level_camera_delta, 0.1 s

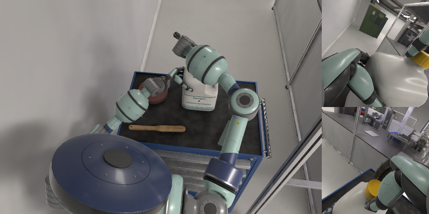R 166 851 888, 3 97 25, 97 -9 24, 59, tips 15 10 124, 21 84 126, 4 83 125, -12 84 122. L 114 959 891, 88 47 3, 4 0 -100, 96, tips 15 15 121, 21 -110 121, 4 -109 123, -12 -108 122. Camera 1122, -2 80 61, 100 2 0

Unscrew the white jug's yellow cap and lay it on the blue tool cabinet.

R500500498499526499489t500508500i500493500m500493500r500492500 L502501498499501500499t498486503i499518505m499511502r501507502
